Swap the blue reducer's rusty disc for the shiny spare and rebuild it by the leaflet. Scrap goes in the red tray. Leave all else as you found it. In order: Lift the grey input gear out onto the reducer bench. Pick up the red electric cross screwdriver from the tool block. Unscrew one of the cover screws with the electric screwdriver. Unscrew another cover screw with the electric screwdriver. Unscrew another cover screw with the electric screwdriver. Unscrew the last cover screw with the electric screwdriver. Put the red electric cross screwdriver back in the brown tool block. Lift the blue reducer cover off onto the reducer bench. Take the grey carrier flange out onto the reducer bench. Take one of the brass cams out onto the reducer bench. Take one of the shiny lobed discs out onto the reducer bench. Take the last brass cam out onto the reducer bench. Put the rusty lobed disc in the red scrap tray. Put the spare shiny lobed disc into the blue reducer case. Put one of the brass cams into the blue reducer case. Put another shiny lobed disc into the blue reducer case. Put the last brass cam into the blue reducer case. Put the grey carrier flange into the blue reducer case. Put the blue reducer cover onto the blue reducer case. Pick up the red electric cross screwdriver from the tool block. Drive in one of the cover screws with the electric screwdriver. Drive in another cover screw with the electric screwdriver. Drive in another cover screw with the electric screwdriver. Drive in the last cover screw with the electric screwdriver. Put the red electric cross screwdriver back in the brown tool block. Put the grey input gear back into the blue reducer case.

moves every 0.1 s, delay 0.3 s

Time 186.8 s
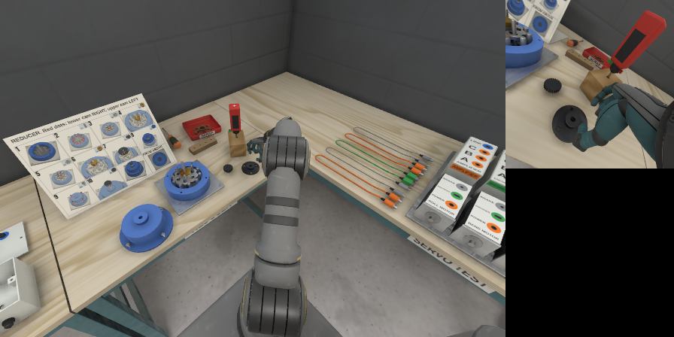C545 R501652416479597486444500583024t514514590i514565592m505536562e517575332

hold
R499500500
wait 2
R497504499
R494509498500499500500
R490517497500498499500
R488524497500497499500
R490526497500497500500
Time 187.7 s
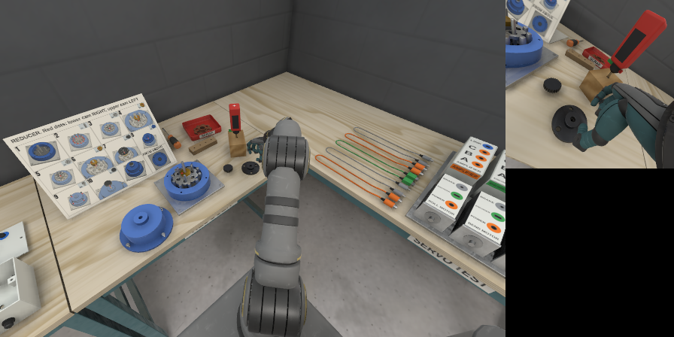C545 R501652416479597486444500583024t514514590i514565592m505536562e517575333

R494525498
R498520499
R500516500
R500509500
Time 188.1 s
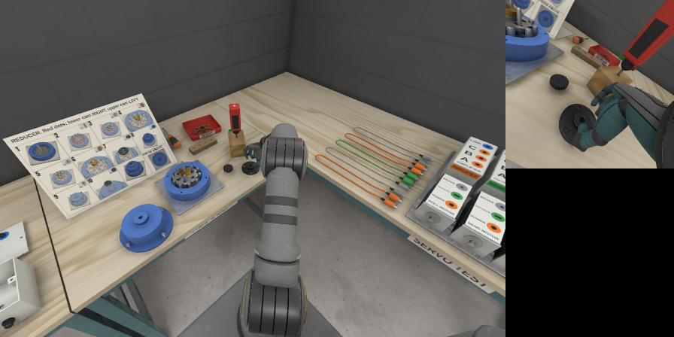C545 R498659415480597485441500581024t514514590i514565592m505536562e517577334

hold
hold
Rt500502500i500497500
Rt500505500i500495500
